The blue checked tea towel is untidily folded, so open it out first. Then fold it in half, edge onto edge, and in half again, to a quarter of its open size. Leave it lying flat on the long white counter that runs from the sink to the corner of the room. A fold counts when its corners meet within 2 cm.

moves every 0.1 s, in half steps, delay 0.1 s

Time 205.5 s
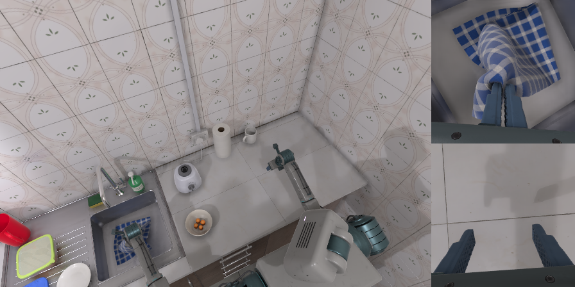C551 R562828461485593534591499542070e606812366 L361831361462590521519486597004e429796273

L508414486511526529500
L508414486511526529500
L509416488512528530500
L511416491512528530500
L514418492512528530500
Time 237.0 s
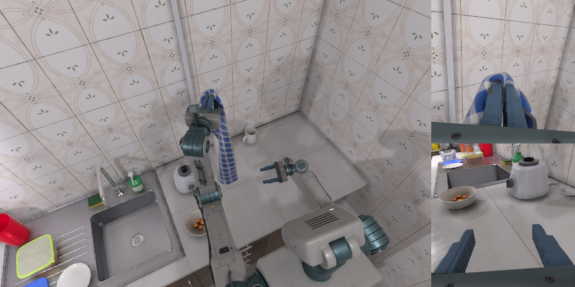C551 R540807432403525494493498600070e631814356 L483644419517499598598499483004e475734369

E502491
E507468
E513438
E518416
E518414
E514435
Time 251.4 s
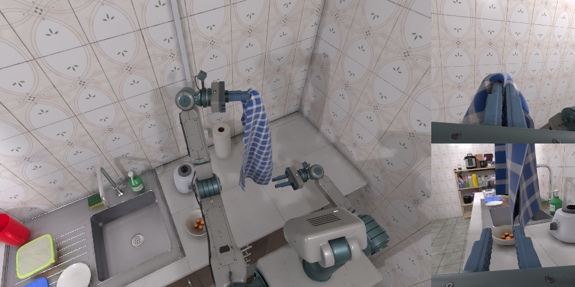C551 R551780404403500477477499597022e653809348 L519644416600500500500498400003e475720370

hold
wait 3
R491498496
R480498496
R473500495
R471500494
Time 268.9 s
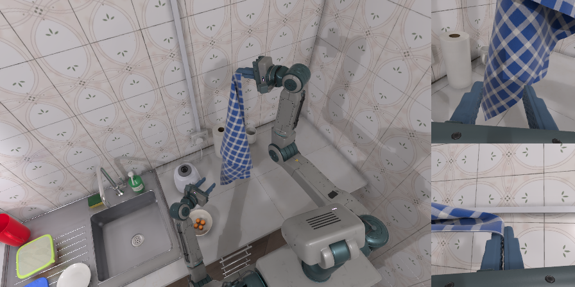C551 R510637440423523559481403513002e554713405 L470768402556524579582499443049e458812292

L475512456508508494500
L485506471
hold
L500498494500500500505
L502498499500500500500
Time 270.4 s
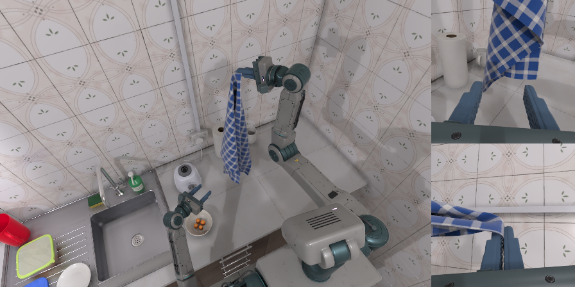C551 R510637440423523559481403513002e554713405 L467769397559520578580499440051e451811282

L504498499
hold
hold
hold
hold
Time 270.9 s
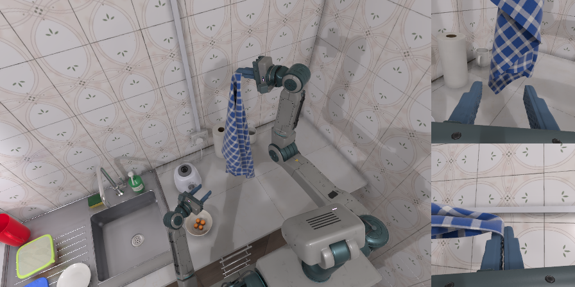C551 R510637440423523559481403513002e554713405 L467770397559520578580499440051e452811282

hold
E504507
E510519
E514527
E512523
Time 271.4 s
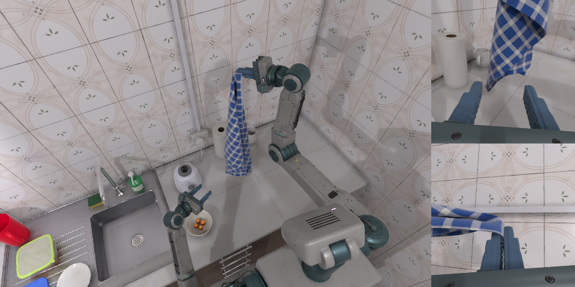C551 R510637440423523559481403513002e554713405 L467770397559520578580499440051e452811282

hold
hold
hold
hold
hold
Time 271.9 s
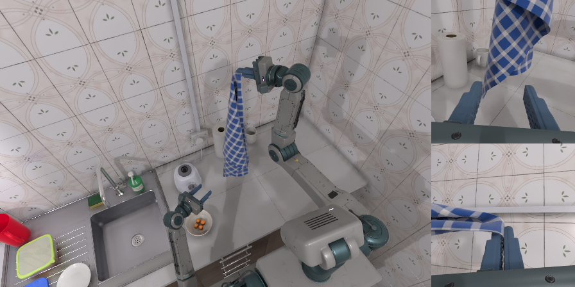C551 R510637440423523559481403513002e554713405 L467770397559520578580499440051e452811282

hold
hold
hold
hold
hold
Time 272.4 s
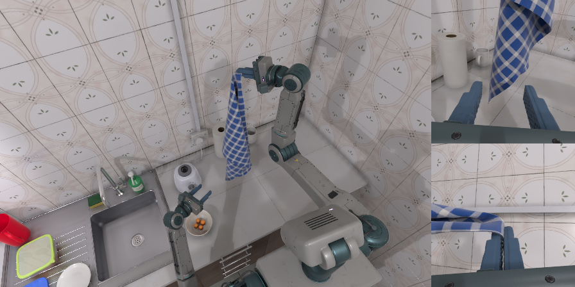C551 R510637440423523559481403513002e554713405 L467770397559520578580499440051e452811282

hold
hold
hold
hold
hold
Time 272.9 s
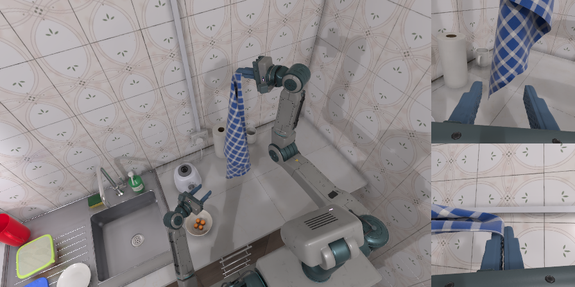C551 R510637440423523559481403513002e554713405 L467770397559520578580499440051e452811282

hold
hold
hold
hold
hold
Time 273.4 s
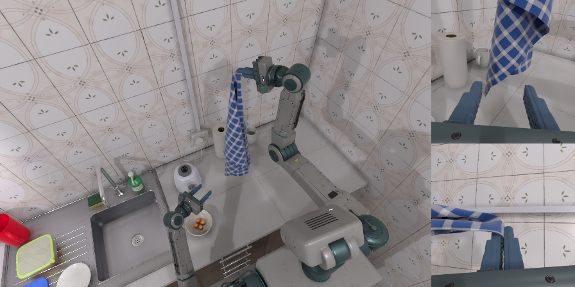C551 R510637440423523559481403513002e554713405 L467770397559520578580499440051e452811282

hold
hold
hold
hold
hold
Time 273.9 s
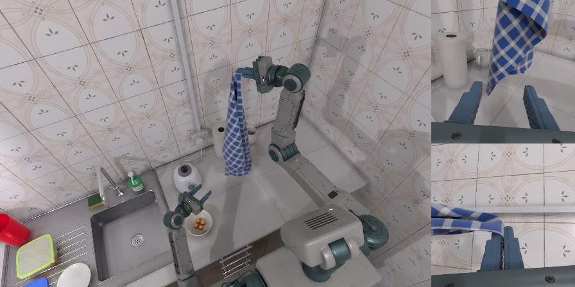C551 R510637440423523559481403513002e554713405 L467770397559520578580499440051e452811282

hold
hold
hold
hold
hold
hold
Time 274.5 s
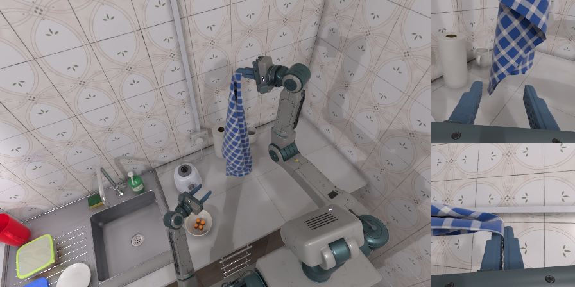C551 R510637440423523559481403513002e554713405 L467770397559520578580499440051e452811282

hold
hold
hold
hold
hold
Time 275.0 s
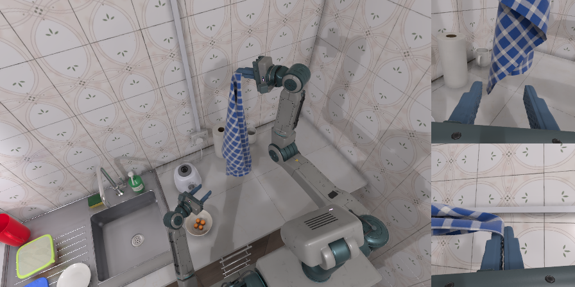C551 R510637440423523559481403513002e554713405 L467770397559520578580499440051e452811282

hold
hold
hold
hold
hold
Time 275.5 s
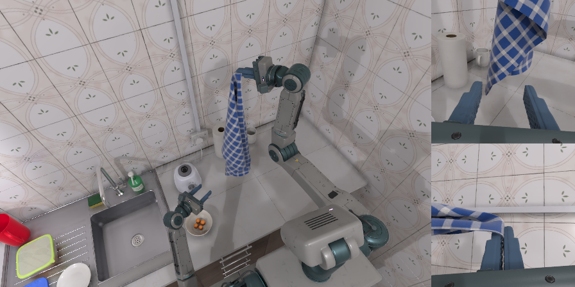C551 R510637440423523559481403513002e554713405 L467770397559520578580499440051e452811282

hold
hold
hold
hold
hold
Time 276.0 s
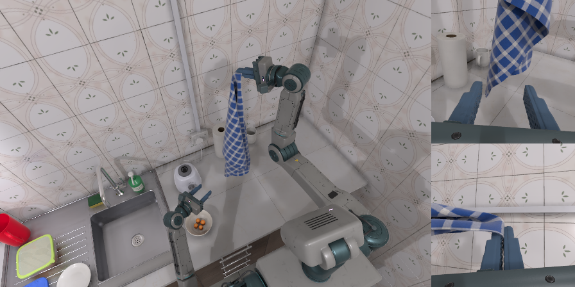C551 R510637440423523559481403513002e554713405 L467770397559520578580499440051e452811282

hold
hold
hold
hold
hold
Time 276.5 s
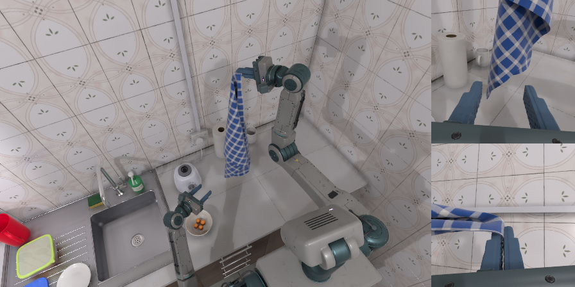C551 R510637440423523559481403513002e554713405 L467770397559520578580499440051e452811282

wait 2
R497496491502494501500 L501500496502502501500
R490496484506488502500 L502502494502504501503
R480496472508478502500 L499504489503506499500
R471496465511470504500 L499506485501508498500
R467494460514464502500 L499506483503510499500
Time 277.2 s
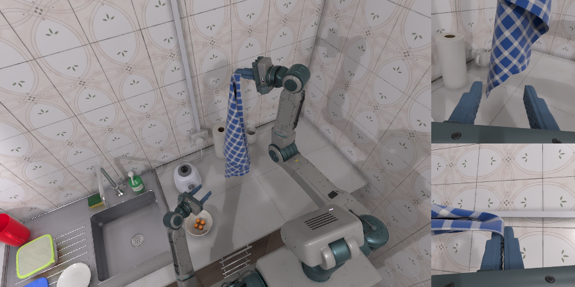C551 R507637438419521554481402510002e554714406 L467770396561519577579499438051e451811281

R464494457514462502500 L501508484503510499503
R466492455514462502500 L501508484503510497495
R469494454513462504500 L501510484503510497500
R473494453515460505500 L501510484503510497500
R474494451515460505500 L501508485503512497504
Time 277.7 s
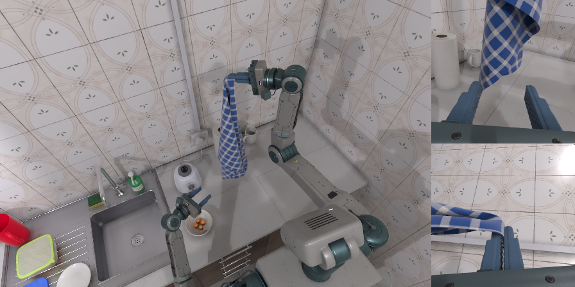C551 R500637430407516535482402496002e555717406 L466772393566517573574499433054e449810278

R476494452515460505500 L502508486503512499500
R478494453514462502500 L500508487501512498500
R481496454514462502500 L502508486501510498500
R484496453514462502500 L501508485503510497500
R486494453513462504500 L502508486503510497500
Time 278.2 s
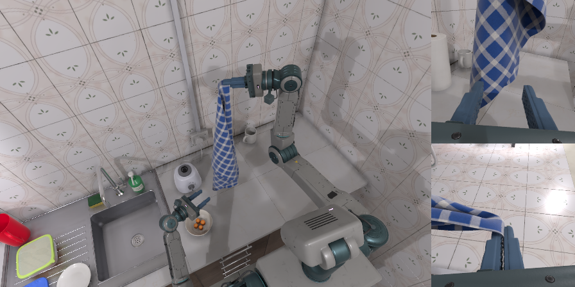C551 R495636421401512511487402483002e555718406 L466774391571515568569499428048e448809276

R488492452513460504500 L502508486503512497503
R492494455513460504500 L502506486503512499500
R495494456515460505500 L502508486503510499500
R499496458515462505500 L504506487503510499500
R503496459516462503500 L506508487503510497495
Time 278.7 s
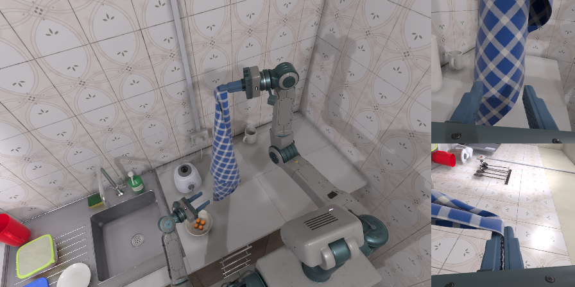C551 R492636413401509486495404471002e555718406 L466776388576512563564499423051e447809275

R506496458514462502500 L506506487503512497500
R509496459514462502500 L508506490503512497500
R513496460513462506500 L508506490501512498500
R515496461512462508500 L508506490501510498500
R519494462509462511500 L508508490501510498500
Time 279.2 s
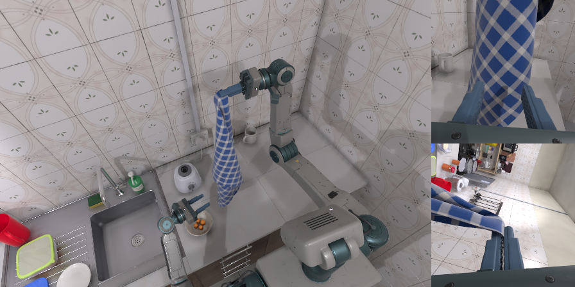C551 R493635405408509463506408462002e556716407 L467778386581510558558499418046e448810276

R521494463508462513500 L508508488501512498500
R521492461508462515500 L508506490501512498503
R523494461506462515500 L508506490501512498500
R523494461505462516500 L508506490501512498500
R523494461506462515500 L508506490503512499497
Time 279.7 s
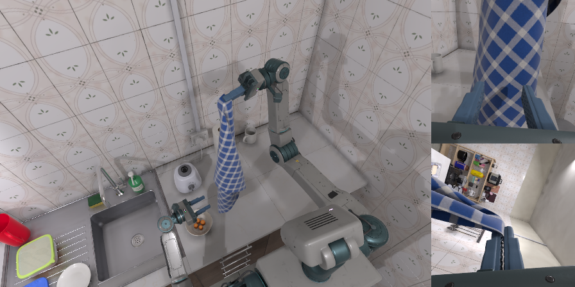C551 R497635397421504439525411462002e556717406 L468780384586508551551498414049e449810277

R526492460505462516500 L508506490503512499500
R526492460508462515500 L506506489503512499500
R528494459508462515500 L506506489501512496500
R528494459508462515500 L506506489501512498500
R528494461506462515500 L507508492501512498500
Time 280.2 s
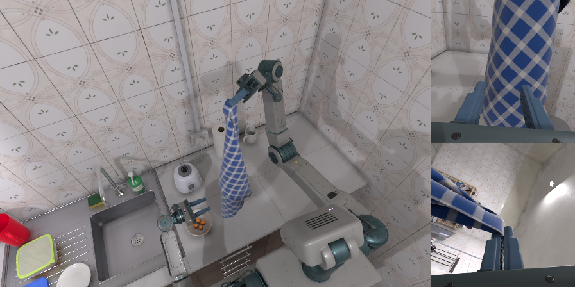C551 R501634390438500421543416466002e554717405 L469782383590506544544499410043e450810279

R528494461506462515500 L507506492501510498500
R530494461506462515500 L507506492501512498500
R531496462505462516500 L506506489501512498500
R534496461505462516500 L506506489501512498503
R536496461506462515500 L506506489501510498500
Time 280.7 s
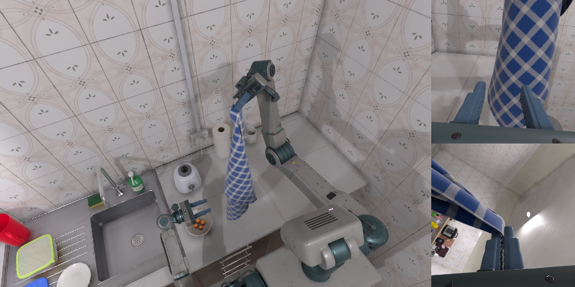C551 R506633383460498408558422476002e550716403 L470784381593505537537498407043e451811282

R534496461506462515500 L507506492501512498500
R534496461506462515500 L507504492503512499500
R530496466506468513500 L507504492503510499495
R528496473505474510500 L506502494501508498500
R521496482504484508500
